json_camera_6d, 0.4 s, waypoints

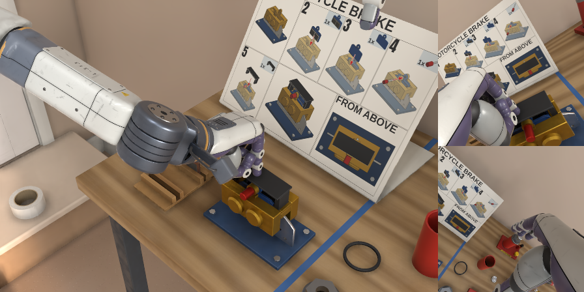R 182 -151 532, 2 76 65, 68 -49 55, 96, tips 15 -12 123, 21 106 124, 4 106 125, -13 107 122, -28 104 102. L 57 36 822, 33 59 74, -64 71 -29, 0, tips 21 -44 80, 18 -46 124, 6 -44 74, -10 -40 67, -22 -39 60. Camera 1554, -2 -76 -65
{"right": {"position": [0.182, -0.151, 0.532], "rotation": [-0.736, -0.427, 0.524, 0.676, -0.490, 0.550], "gripper": 0.096, "thumb": [0.015, -0.012, 0.123], "index": [0.021, 0.106, 0.124], "middle": [0.004, 0.106, 0.125], "ring": [-0.013, 0.107, 0.122], "little": [-0.028, 0.104, 0.102]}, "left": {"position": [0.057, 0.036, 0.822], "rotation": [0.695, 0.378, -0.612, -0.641, 0.711, -0.289], "gripper": 0.000, "thumb": [0.021, -0.044, 0.080], "index": [0.018, -0.046, 0.124], "middle": [0.006, -0.044, 0.074], "ring": [-0.010, -0.040, 0.067], "little": [-0.022, -0.039, 0.060]}}

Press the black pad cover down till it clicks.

{"right": {"position": [0.182, -0.151, 0.532], "rotation": [-0.737, -0.427, 0.524, 0.676, -0.490, 0.551], "gripper": 0.096, "thumb": [0.015, -0.012, 0.123], "index": [0.021, 0.106, 0.124], "middle": [0.004, 0.106, 0.125], "ring": [-0.013, 0.107, 0.122], "little": [-0.028, 0.104, 0.102]}, "left": {"position": [0.057, 0.040, 0.825], "rotation": [0.695, 0.383, -0.608, -0.645, 0.705, -0.294], "gripper": 0.000, "thumb": [0.022, -0.044, 0.081], "index": [0.016, -0.050, 0.125], "middle": [0.006, -0.044, 0.074], "ring": [-0.010, -0.040, 0.066], "little": [-0.022, -0.039, 0.059]}}
